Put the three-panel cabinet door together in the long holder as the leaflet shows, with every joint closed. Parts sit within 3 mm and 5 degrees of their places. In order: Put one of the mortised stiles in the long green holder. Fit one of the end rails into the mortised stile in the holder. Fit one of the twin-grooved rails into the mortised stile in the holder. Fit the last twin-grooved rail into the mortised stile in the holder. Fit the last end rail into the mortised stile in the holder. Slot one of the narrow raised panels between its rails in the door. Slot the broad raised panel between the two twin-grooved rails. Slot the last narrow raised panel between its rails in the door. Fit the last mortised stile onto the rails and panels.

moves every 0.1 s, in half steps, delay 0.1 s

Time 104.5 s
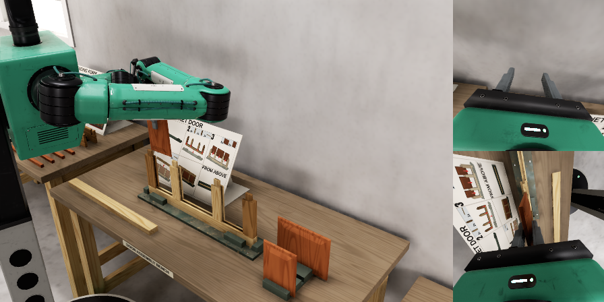C527 R432666623503600497433500425015e484615550 L419667732561542567574499433060e293653701

R500506500
R500506498
R498508498
R498508498
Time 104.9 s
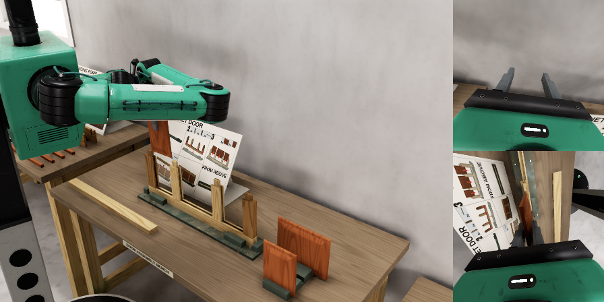C527 R432667624503600497433500425015e484616550 L419667732561542567574499433060e293653701

R498508498
R496508498
R496510498
R498508498
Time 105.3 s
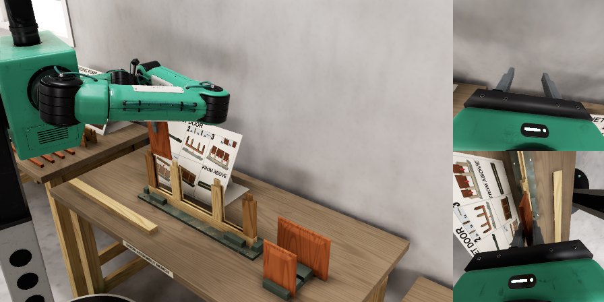C527 R432670624503600496433500425015e484617550 L419667732561542567574499433060e293653701

R498506496
R498506496
R498508496
R498510498
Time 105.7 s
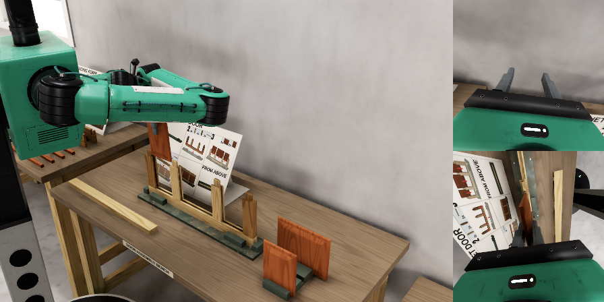C527 R431672624503600497433500425015e484618550 L419666732561542567574499433060e293653701

R498510498
R498508498
R500508498
R500508498
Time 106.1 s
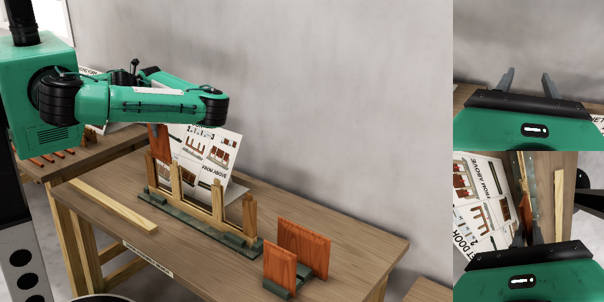C527 R431675624503600496433500425015e483620550 L419667732561542567574499433060e293653701

R498506496
hold
hold
hold
R503508494504500502500
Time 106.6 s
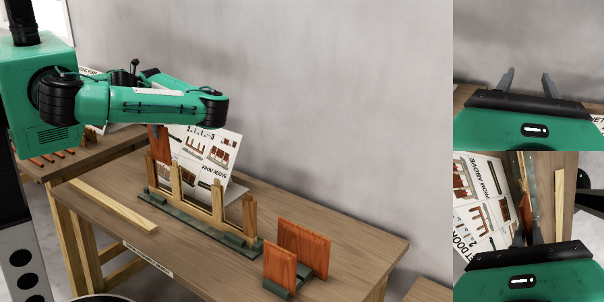C527 R431676624503600497433500425015e483620550 L419666732561542567574499433060e293653701

R505520491505500505500
R505530489503500504500
R505538489503500504500
R503556492
